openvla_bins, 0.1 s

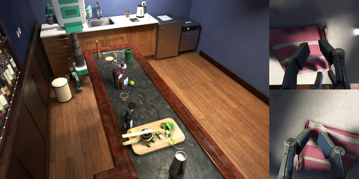R -1109 -1112 3208, 0 78 63, -87 31 -39, 16. L -1169 -1189 3264, 0 79 62, 87 -30 39, 20. Base. Camera 2069, -1 -78 -62

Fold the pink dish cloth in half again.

124 128 125 128 128 128 36 128 128 128 128 128 128 44 128 128 128
